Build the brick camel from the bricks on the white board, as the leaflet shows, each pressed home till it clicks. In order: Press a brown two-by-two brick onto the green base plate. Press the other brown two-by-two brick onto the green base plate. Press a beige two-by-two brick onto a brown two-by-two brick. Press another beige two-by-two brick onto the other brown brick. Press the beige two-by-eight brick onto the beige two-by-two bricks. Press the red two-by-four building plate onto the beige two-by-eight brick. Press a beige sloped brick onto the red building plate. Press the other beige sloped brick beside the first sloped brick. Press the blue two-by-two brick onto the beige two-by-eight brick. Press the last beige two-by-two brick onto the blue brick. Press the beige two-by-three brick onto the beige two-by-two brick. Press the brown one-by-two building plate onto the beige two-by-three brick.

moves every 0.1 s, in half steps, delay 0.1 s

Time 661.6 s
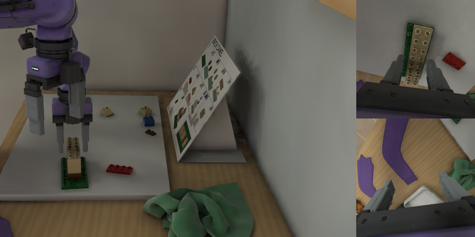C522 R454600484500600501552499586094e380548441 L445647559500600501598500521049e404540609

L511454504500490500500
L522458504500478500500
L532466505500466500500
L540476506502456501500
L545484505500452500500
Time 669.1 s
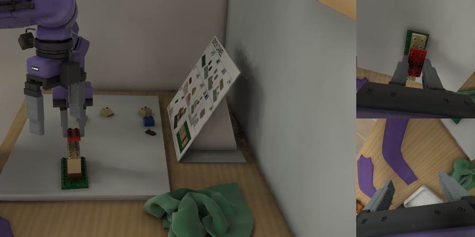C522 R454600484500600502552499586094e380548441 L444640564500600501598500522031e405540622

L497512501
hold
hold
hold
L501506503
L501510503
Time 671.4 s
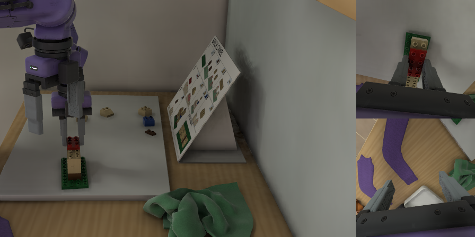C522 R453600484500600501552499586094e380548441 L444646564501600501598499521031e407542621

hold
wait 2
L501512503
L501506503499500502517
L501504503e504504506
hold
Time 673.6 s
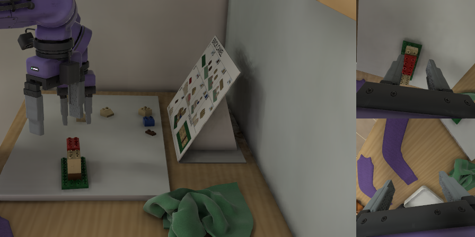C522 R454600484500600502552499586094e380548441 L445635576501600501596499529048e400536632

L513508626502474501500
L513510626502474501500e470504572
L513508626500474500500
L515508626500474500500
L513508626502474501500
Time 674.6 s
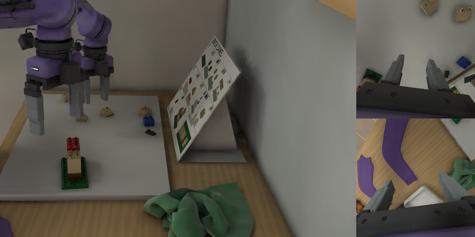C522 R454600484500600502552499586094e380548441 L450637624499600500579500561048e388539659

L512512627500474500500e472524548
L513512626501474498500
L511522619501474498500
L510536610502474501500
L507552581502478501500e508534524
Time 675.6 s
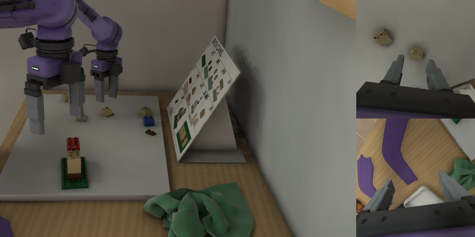C522 R454600484500600501552499586094e380548441 L454650660499600501560500580048e385549671

hold
hold
hold
L500508500
L500516500
L500528500
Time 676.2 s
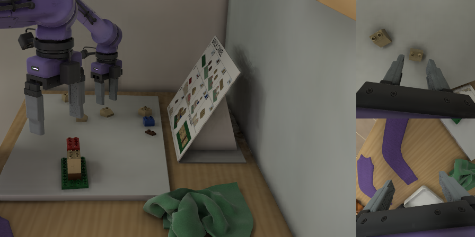C522 R454600484500600501552499586094e380548441 L454651660499600501559500581048e386549671

L500534500
L500540500
L500540500
L500534500
L500526500
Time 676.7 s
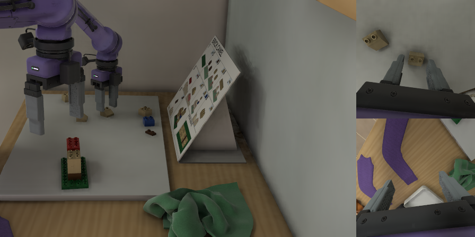C522 R454600484500600501552499586094e380548441 L454658660499600501559500581048e389552671

hold
hold
hold
hold
L498500499500500500460
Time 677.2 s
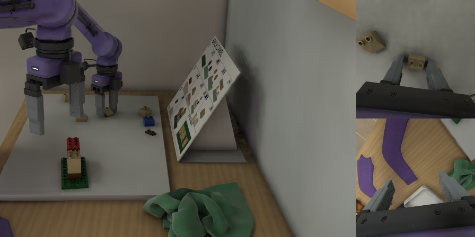C522 R454600484500600501552499586094e380548441 L454661660499600501559500580048e390553671

L500500500500500500460
L500500500500500500460
L500500500500500500490
L500500500500500500490
L500500500500500500490
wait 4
L498492499
L498482499
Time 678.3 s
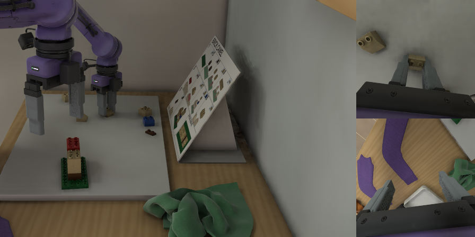C522 R454600484500600501552499586094e380548441 L454661660499600501559500580031e390553671

L498464499
L496444499e470478506
L498420499500506500500
L499400497500512500500
L499388491500516500500
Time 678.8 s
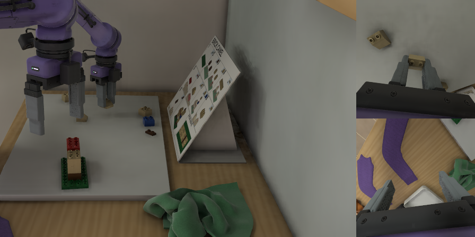C522 R454600484500600501552499586094e380548441 L453652660499600501560500580031e386550671

L497390478500520500500
L495410449500522500500
L495436420499522502500e491470478
L492464397499522502500
L490482384499522502500
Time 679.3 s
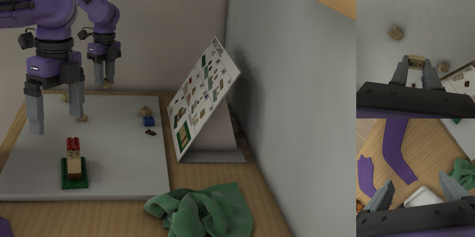C522 R454600484500600501552499586094e380548441 L453634652500600501570499571031e379542669

L488492379500522500500
L489496377500522500500
L489498377498522499500e531484456
L486502378498522499500
L486504378498522499500
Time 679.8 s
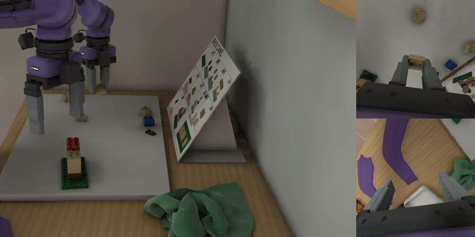C522 R454600484500600501552499586094e380548441 L451632628500600502580499560031e384538661

L487504376498522499500
L487502376499522502500e539492444
L489502377499522502500
L488500379500522500500
L487498381498522499500
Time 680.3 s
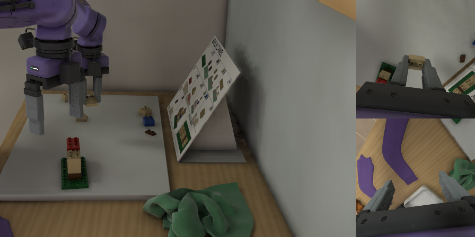C522 R454600484500600501552499586094e380548441 L448633604499600502588500547031e391535650

L487498381498522499500
L487496381498522499500
L485498380498522499500
L485500380498522499500e531508430
L485506380498522499500
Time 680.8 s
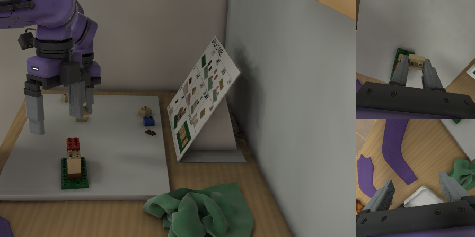C522 R454600484500600501552499586094e380548441 L446632581500600502594499533031e397535636

L488514385498522499500
L491528406498518499500
L494542432
L497544461500506500500
L500536483
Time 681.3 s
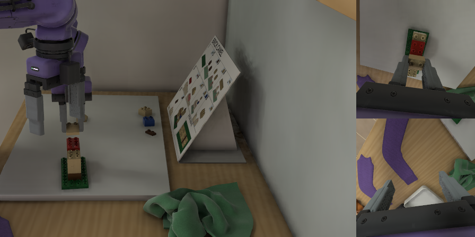C522 R454600484500600501552499586094e380548441 L444637562500600501598500522031e403538622

L502522494
hold
L500504500
hold
hold
hold
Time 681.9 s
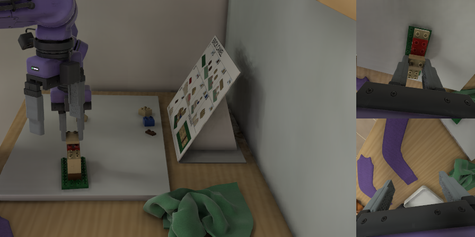C522 R454600484500600501552499586094e380548441 L444641561500600502598500521031e406540619

L502504501
L503508499
L505510498
hold
hold
hold
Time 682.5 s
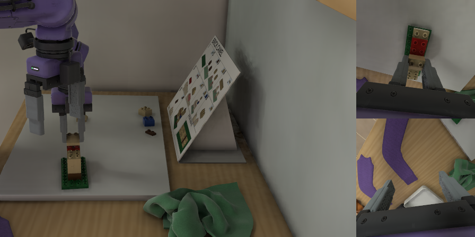C522 R454600484500600501552499586094e380548441 L445642560500600502598500521031e406541618

hold
L500502500
L500506500
L500508500
L500510500
L500510500
L500514500
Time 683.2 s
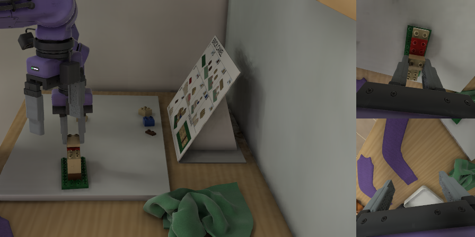C522 R454600484500600501552499586094e380548441 L445642560500600502598500521031e406541618

L501514498
L503518499
L503518499
L501518498
L501520498
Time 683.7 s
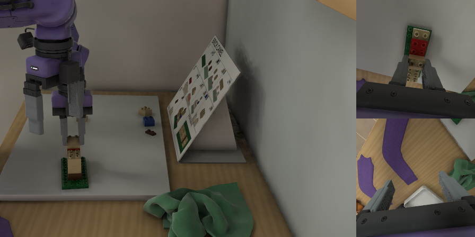C522 R454600484500600501552499586094e380548441 L445643560500600502598500521031e407542618

hold
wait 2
L501512498
L501504496497502501518
hold
hold
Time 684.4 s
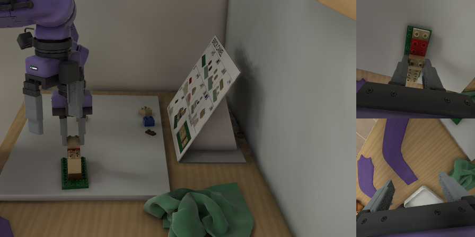C522 R454600484500600501552499586094e380548441 L445644560500600502598500521045e407542617

L498494499500500500500
hold
hold
hold
L502500501
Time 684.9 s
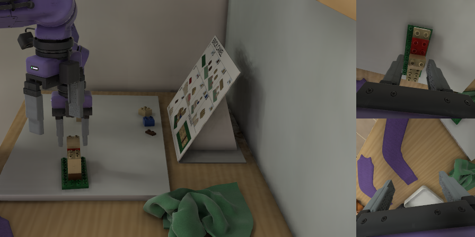C522 R454600484500600501552499586094e380548441 L445644560500600501598500521049e407542618

hold
hold
L500492500
L500484500
L500464500e491490514
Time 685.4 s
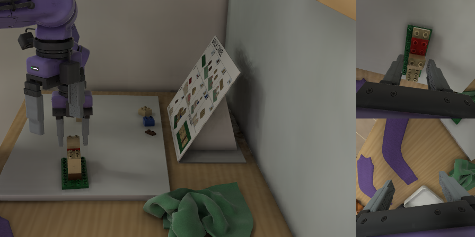C522 R454600484500600501552499586094e380548441 L445644560500600501598500521049e407542618

L498448506500498500500
L497436527500488500500
L495434551500478500500
L493452580500466500500
L491476603500458500500
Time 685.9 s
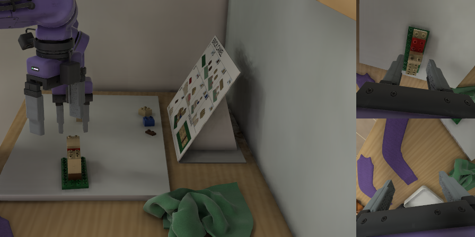C522 R454600484500600502552499586094e380548441 L445634563500600501597500525049e403538622

L489496615500452500500
L488506617500450500500e459478566
L488510617500450500500
L488512617502448501500
L488512617502448501500
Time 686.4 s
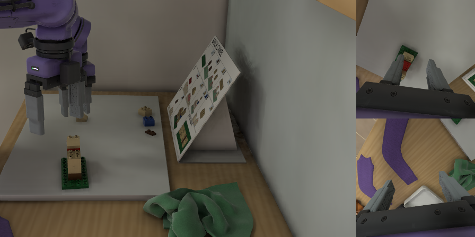C522 R454600484500600502552499586094e380548441 L443632584500600501585499553049e394532635

L489510619502448501500
L488510619500450500500
L488510619499450502500e456494552
L488512619499450502500
L488514619501450503500
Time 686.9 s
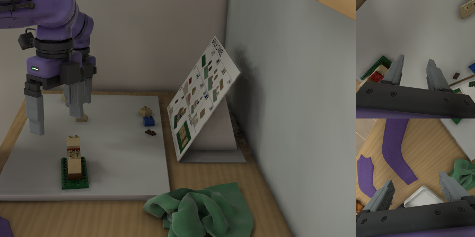C522 R454600484500600502552499586094e380548441 L441634606500600500561500579049e385529645

L488514619502450501500
L488514617502450501500e464500536
L486512616502450501500
L487516614502448501500
L488530606502448501500
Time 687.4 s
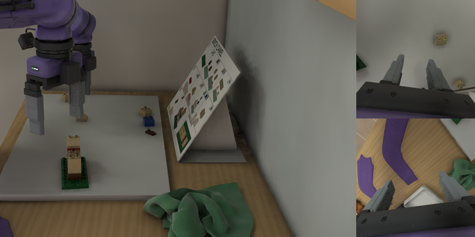C522 R454600484500600502552499586094e380548441 L438637629499600500532501595049e378529654

L489548591502450501500
L491562567502462501500e521518512
L493566542503474499500
L496556522503486499500
L497542509
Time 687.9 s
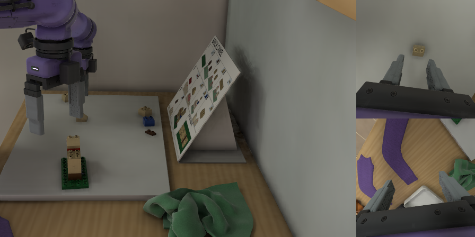C522 R454600484500600502552499586094e380548441 L436645646499600500502500600049e378531657

L497524501
L498512499
hold
hold
hold
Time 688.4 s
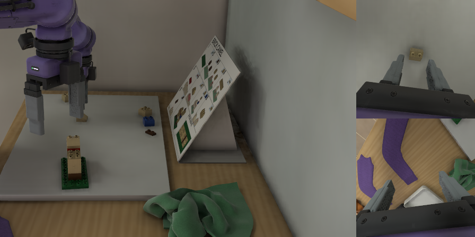C522 R454600484500600501552499586094e380548441 L436651647499600501499499600049e382533656

L500508500
L498516499
L497528501
L497536501
L497540501
L499540502
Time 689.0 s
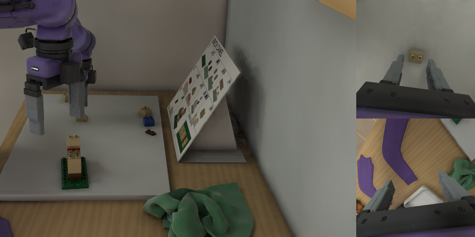C522 R454600484500600501552499586094e380548441 L436654647499600501499499600049e384534656

L500534500
L500526500
hold
hold
L500502500
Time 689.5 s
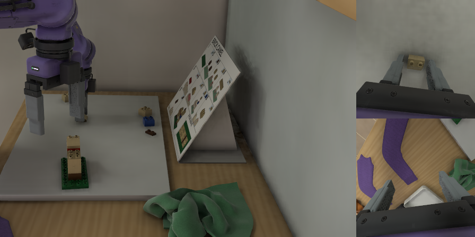C522 R454600484500600501552499586094e380548441 L436661647499600501499499600049e389537656

hold
hold
L500500500500498500460
L500500500500498500460
L500500500500500500460
L500500500500500500490
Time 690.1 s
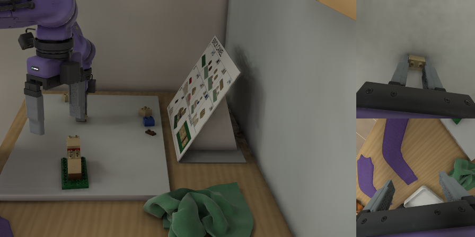C522 R454600484500600501552499586094e380548441 L436661647499600501499499600031e389537656

L500500500500500500490
L500500500500500500490
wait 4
L500494500
L500486500
L500472500
L498460499500498500500e469484510
L500442500500492500500
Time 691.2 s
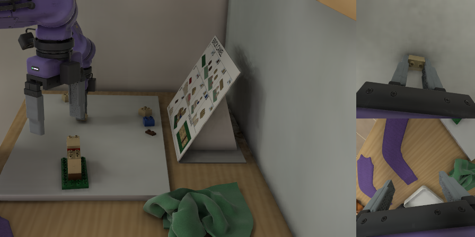C522 R454600484500600501552499586094e380548441 L436659647499600501499499600031e388536656

L498430499499484502500
L500422500499472502500
L498418499499462502500
L499416497500456500500
L498414493500454500500
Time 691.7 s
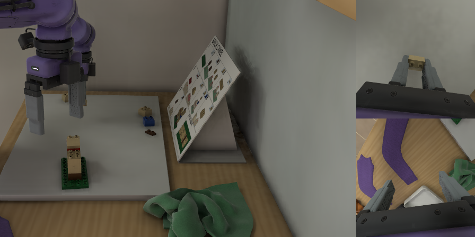C522 R454600484500600501552499586094e380548441 L436646647499600500487500599031e379530655

L501422479500452500500
L503432463499452502500
L506452443499452502500
L508470429500452500500
L508484418500452500500
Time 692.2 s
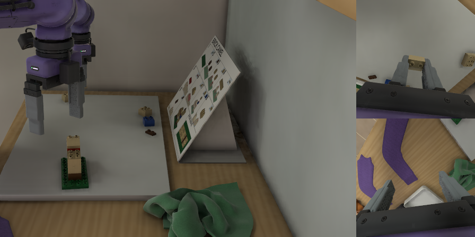C522 R454600484500600501552499586094e380548441 L436632642499600500456499590031e372523646

L509492414498452499500e515488435
L507498413498452499500
L507500413498452499500
L507502413500452500500
L508502412500452500500
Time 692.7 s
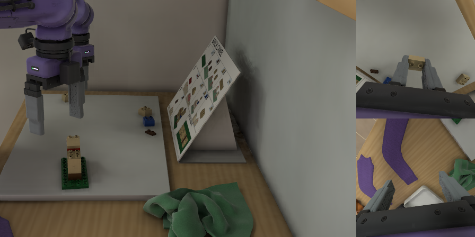C522 R454600484500600501552499586094e380548441 L438630626499600500429499571031e375520632

L508502412500452500500
L507500413498452499500
L507500413498452499500
L507500415498452499500
L507500415498452499500
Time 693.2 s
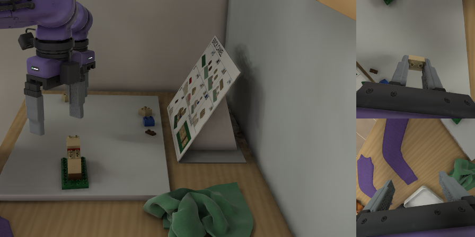C522 R454600484500600501552499586094e380548441 L440630609499600500410499544031e377520617

L507498415498452499500e504508453
L505500415500452500500e509508469
L505500415500452500500e513510481
L507500413500452500500e516512485
L510498412498452499500e520512486
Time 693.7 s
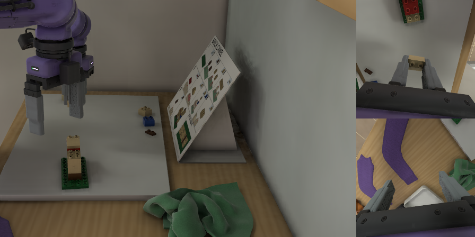C522 R454600484500600501552499586094e380548441 L441630593499600500401499512031e378522607

L508502412498452499500e522514485
L507508413498456499500e529516485
L507522422498468499500e538522490
L506536434
L503546455e539526486
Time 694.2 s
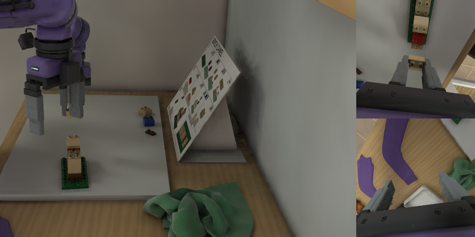C522 R454600484500600501552499586094e380548441 L443631576500600499402500482031e383525604

L501548473
L499538485
L500528494
hold
L500508500
